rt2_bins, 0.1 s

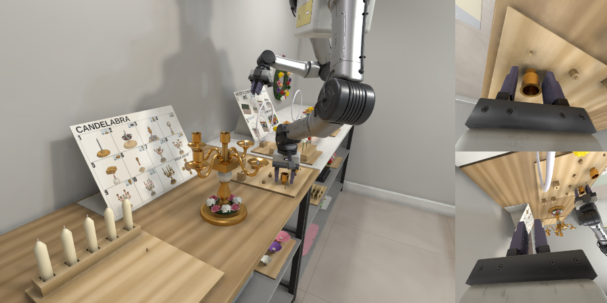R 222 -255 301, 28 49 -82, -86 50 0, 15. L 129 143 34, 0 0 -100, 97 -22 0, 44. Base. Camera 333 1071 473, 1 -94 -34, -100 -2 2

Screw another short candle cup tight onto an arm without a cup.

0 128 128 128 128 128 128 215 128 128 128 128 128 129 156 128 128 128
